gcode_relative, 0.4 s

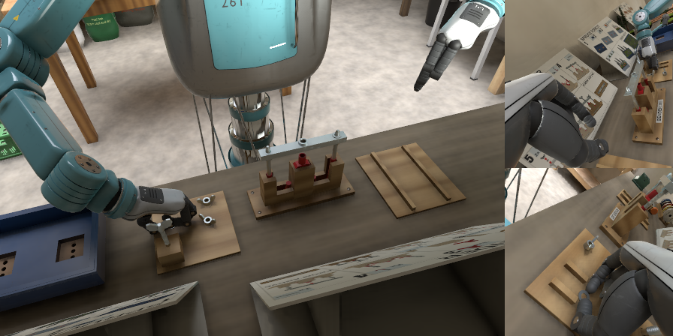R 440 -250 2, 0 0 -100, -7 100 0, 3, tips 18 33 106, 19 59 107, 7 44 69. L 402 235 207, 1 -37 -93, -66 69 -29, 11, tips 15 -29 124, 15 -65 125, 6 -44 74. Base. Camera 856 -161 565, -68 12 -72, 24 97 -6

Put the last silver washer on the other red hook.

T1 G91 G1 X-0.3 Y0.4 Z7.7 A0.0 B0.0 C0.0 S0.2
T1 M100 (middle) 0.0 0.1 -4.1
T2 G91 G1 X0.0 Y0.0 Z0.0 A0.0 B0.0 C0.0 S10.5
